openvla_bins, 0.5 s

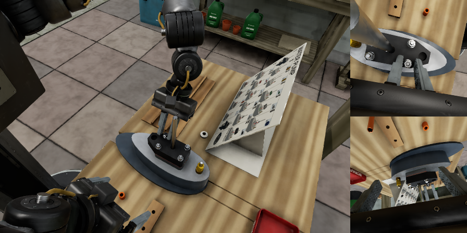R -110 176 465, 31 15 94, -80 -49 34, 110. L -27 47 632, -26 85 45, -87 -41 28, 22. Base. Camera 1468, 5 -63 -77

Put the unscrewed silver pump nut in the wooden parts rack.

128 128 128 128 128 128 255 128 128 128 128 128 128 0 128 128 128
